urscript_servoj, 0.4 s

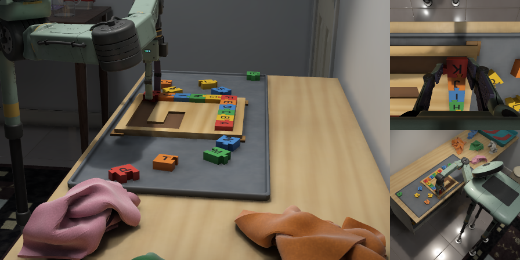R joints 42 94 -77 136 -78 96 -85, 519 145 48, 0 0 -100, 0 100 0, 51. Torso joints 556. Base. Camera 826 -1457 517, -11 93 -34, 99 12 1
servoj([0.7305, 1.6453, -1.3436, 2.3684, -1.3540, 1.6747, -1.4884])
rq_move(146)
set_torso([0.556])
set_base([0.000, 0.000, 0.0000])

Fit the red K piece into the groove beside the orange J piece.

servoj([0.7310, 1.6392, -1.3570, 2.3728, -1.3673, 1.6691, -1.4954])
rq_move(167)
